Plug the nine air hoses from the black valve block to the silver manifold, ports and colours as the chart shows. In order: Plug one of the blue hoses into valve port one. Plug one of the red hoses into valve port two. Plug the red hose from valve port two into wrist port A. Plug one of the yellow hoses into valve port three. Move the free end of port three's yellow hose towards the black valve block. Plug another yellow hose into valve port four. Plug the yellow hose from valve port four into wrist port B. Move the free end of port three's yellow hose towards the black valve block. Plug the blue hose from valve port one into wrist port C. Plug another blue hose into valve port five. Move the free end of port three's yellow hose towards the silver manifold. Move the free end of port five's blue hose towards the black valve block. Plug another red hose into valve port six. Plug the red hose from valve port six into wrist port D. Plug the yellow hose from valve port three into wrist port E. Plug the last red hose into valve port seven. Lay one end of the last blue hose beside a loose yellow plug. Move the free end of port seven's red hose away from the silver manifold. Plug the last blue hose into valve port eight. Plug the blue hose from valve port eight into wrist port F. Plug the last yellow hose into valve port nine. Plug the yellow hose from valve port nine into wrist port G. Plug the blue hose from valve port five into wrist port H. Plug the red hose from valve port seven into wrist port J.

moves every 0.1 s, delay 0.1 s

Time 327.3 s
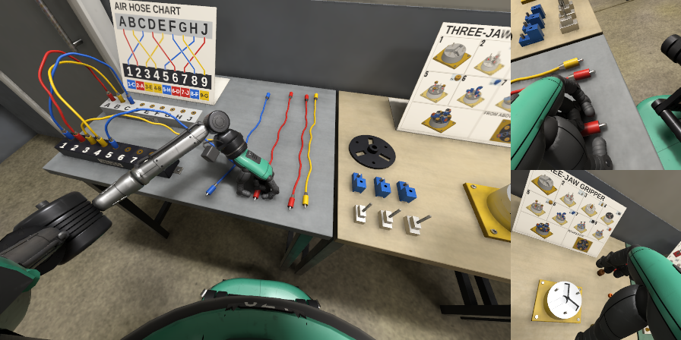C555 R630513283500600500557500582096t515488623i521606624m504606625r487607622l472604602e616508189 L500619310495592461401500514015t517475607i517432608m507457570r490459562l478461556e419582279 E505548

Lr500500502l500500502
Lr500500502
Lm499500502r500500502l501500502
L500498501r500500502
L500495502l501500502
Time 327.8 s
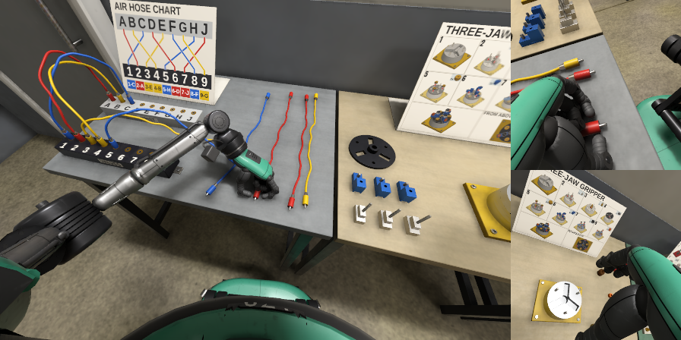C555 R630513283500600500557500582096t515488623i521606624m504606625r487607622l472604602e616508189 L500618310495592461401500514013t518473606i517433608m506457574r490459565l479461559e419582279 E505548

L501491504m500499502r500501501l500500501
L502489505m500499500r500501501
L501491505
hold
L500499500
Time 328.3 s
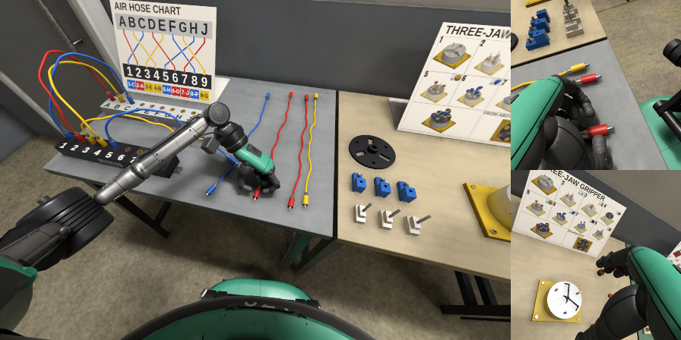C555 R630513283500600500557500582096t515488623i521606624m504606625r487607622l472604602e616508189 L500615312495592461401500514014t518473606i517432608m506456574r490460566l479461559e420581281 E505548

hold
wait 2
L500505501498505500500
L501510501496509501500
L502512501495511501500
L502512501496511501500
